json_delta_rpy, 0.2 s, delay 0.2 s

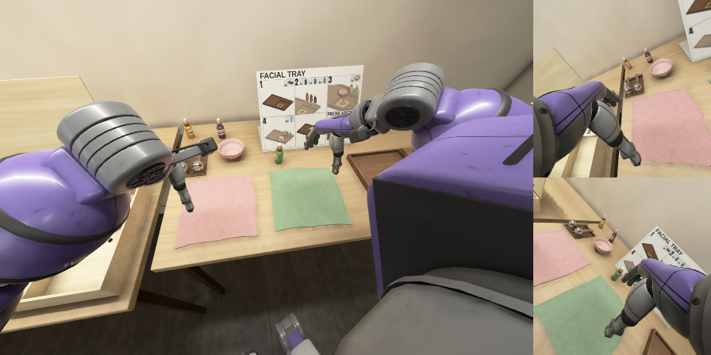R 356 -339 198, 0 0 -100, 100 -3 0, 90, tips 15 -6 124, 21 99 126, 4 100 125, -12 100 122. L 444 -5 205, 0 0 -100, -100 0 0, 96, tips 15 12 123, 21 -106 124, 4 -106 125, -13 -107 122. Base. Head -32 51. Camera 146 -41 520, 54 -34 -77, -53 -85 0

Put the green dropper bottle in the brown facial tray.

{"right": {"position": {"x": 41.0, "y": -0.8, "z": -3.8}, "rotation": {"roll": -0.3, "pitch": -0.1, "yaw": -3.4}, "grip": 0.57, "thumb": {"thumb_x": 0.0, "thumb_y": 7.0, "thumb_z": 0.2}, "index": {"index_x": 0.0, "index_y": -5.5, "index_z": 0.2}, "middle": {"middle_x": 0.0, "middle_y": -7.6, "middle_z": 0.0}, "ring": {"ring_x": 0.0, "ring_y": -7.7, "ring_z": 0.0}}}
